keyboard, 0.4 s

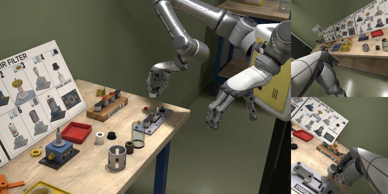R 76 641 1366, -16 99 1, -90 -15 42, 6, tips 17 39 133, 25 62 135, 7 60 135, -11 46 60. L 250 469 863, 0 100 0, 94 0 35, 104, tips 9 10 133, 25 -112 135, 6 -113 135, -11 -113 131. Base. Camera 745, 2 44 90, 100 -6 0

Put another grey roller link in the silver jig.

R> d16 f23 s8 x6
